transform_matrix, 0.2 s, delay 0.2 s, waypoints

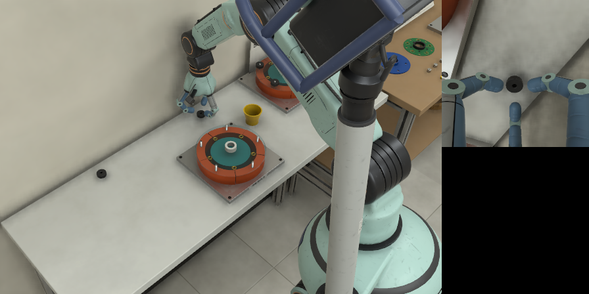R 553 -153 861, 0 0 -100, 99 -16 0, 38, tips 0 -27 133, 23 14 133, -23 13 132. Base. Camera -211 755 1932, 42 -55 -72, -79 -61 1
matrix: 0.156 0.988 -0.002 0.553 0.988 -0.156 0.001 -0.153 0.001 -0.002 -1.000 0.861; gripper: 0.038; thumb: 0.000 -0.027 0.133; index: 0.023 0.014 0.133; middle: -0.023 0.013 0.132
base: 0.000 0.000 0.000

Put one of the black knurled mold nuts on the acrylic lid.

matrix: 0.156 0.988 -0.001 0.552 0.988 -0.156 0.001 -0.151 0.001 -0.001 -1.000 0.849; thumb: 0.000 -0.027 0.132; index: 0.023 0.013 0.133
